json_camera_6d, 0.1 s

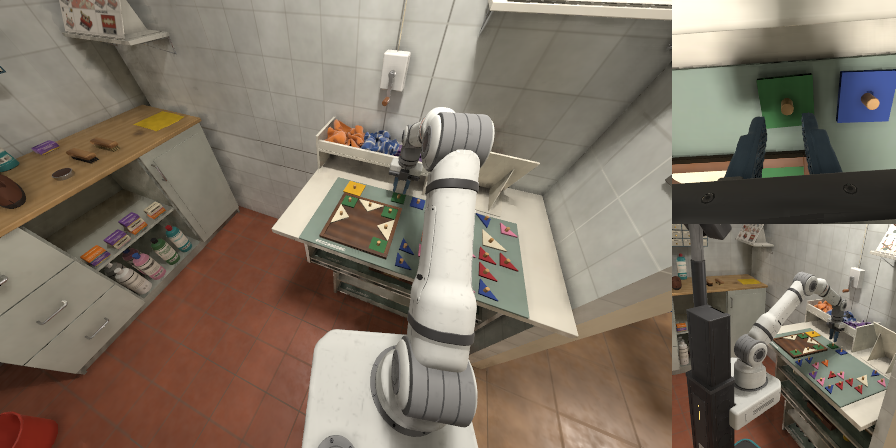R 257 -139 901, 0 65 76, 93 28 -24, 29. Base. Camera 662, 0 -65 -76
{"arm": {"position": [0.257, -0.139, 0.901], "rotation": [0.368, -0.706, 0.605, 0.930, 0.280, -0.239], "gripper": 0.029}, "base": [0.000, 0.000, 0.000]}

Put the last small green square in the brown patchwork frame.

{"arm": {"position": [0.262, -0.140, 0.904], "rotation": [0.382, -0.704, 0.598, 0.924, 0.293, -0.246], "gripper": 0.029}, "base": [0.000, 0.000, -0.001]}
